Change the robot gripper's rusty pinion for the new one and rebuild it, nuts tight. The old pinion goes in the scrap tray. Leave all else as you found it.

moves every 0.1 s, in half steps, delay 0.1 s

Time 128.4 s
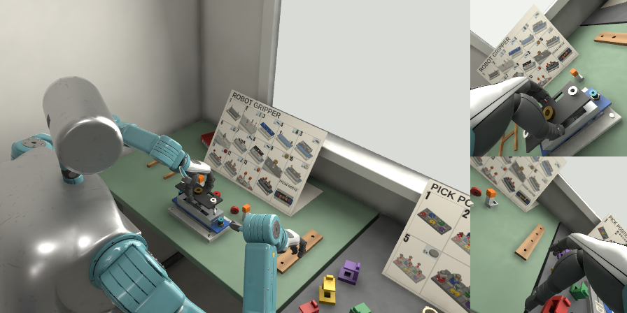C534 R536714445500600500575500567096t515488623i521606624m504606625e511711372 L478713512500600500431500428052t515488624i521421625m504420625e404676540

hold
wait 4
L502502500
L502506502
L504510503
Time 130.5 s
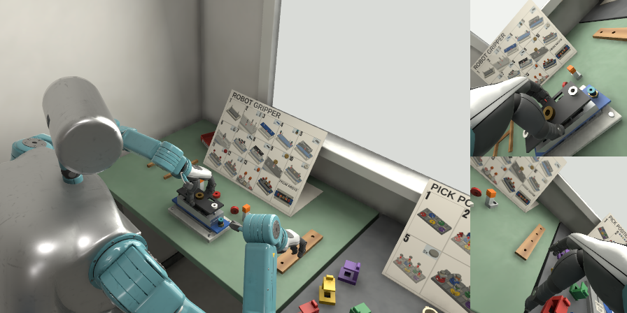C534 R536714445500600500575500567096t515488623i521606624m504606625e511711372 L479718513500600500430500428052t515488624i521421625m504420625e404678539

L500510498
L500510498
L500510500
L498510502
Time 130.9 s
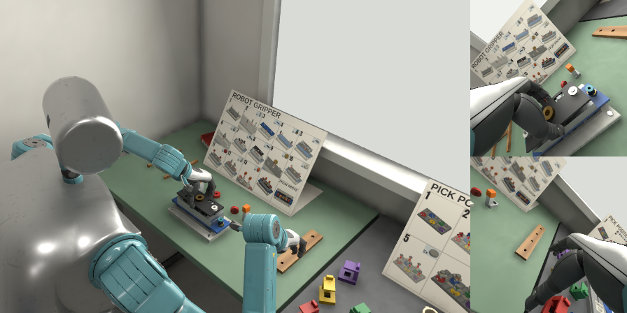C534 R536714445500600500575500567096t515488623i521606624m504606625e511711372 L479720512500600500430500428052t515488624i521421625m504420625e403680539

L498510502
L500510500
L500512500
hold
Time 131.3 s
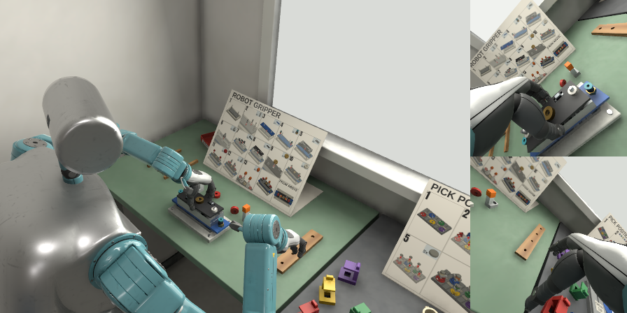C534 R536714445500600500575500567096t515488623i521606624m504606625e511711372 L479723513500600500430500428052t515488624i521421625m504420625e403681539

hold
Lt500482498i500512499
Lt500492499i500505499m500503499
L500498500t500501500i500499500m500499500
L500496500
L500482500t500501500i500499500m500499500
